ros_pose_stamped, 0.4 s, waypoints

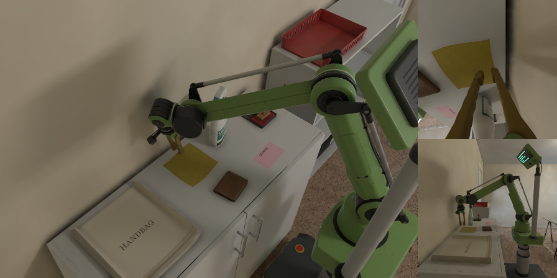R 724 288 64, 2 -28 -96, 100 5 0, 17. Camera -21 1006 1258, 43 -52 -74, -75 -66 4
pose: {position: {x: 0.7236, y: 0.2883, z: 0.0640}, orientation: {x: 0.683, y: 0.717, z: -0.096, w: 0.104}}
gripper: {position: 0.0171}

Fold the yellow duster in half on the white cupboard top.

pose: {position: {x: 0.7348, y: 0.2910, z: 0.0194}, orientation: {x: 0.682, y: 0.717, z: -0.096, w: 0.103}}
